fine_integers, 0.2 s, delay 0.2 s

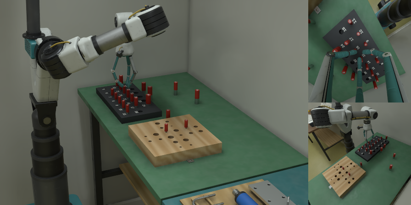R 385 -1 981, 0 -1 -100, -39 92 -1, 21, tips 0 -17 199, 14 9 199, -15 8 199. Base. Camera -356 -1986 1819, 37 84 -40, 91 -41 0
38508,-120,98110,-6275,30766,-111,2101,0,-1684,19907,1432,877,19893,-1491,835,19915,0,0,0

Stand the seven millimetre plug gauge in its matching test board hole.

35620,9224,96115,-6281,30757,8,2114,0,-1701,19911,1445,876,19888,-1434,890,19910,-2,9,1
